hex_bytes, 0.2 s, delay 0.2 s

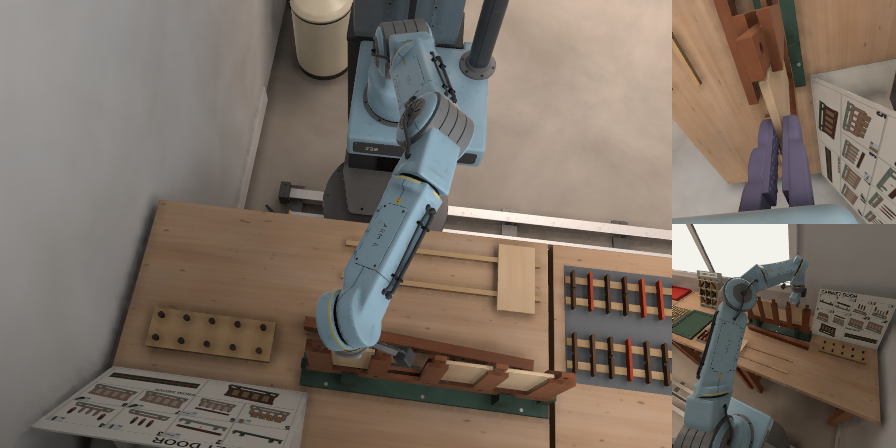R 1 1024 229, 0 100 0, -13 0 -99, 5. Base. Camera 1287, -2 91 41, 100 2 0

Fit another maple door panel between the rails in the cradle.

7FD7FC834800800800FFC800800800
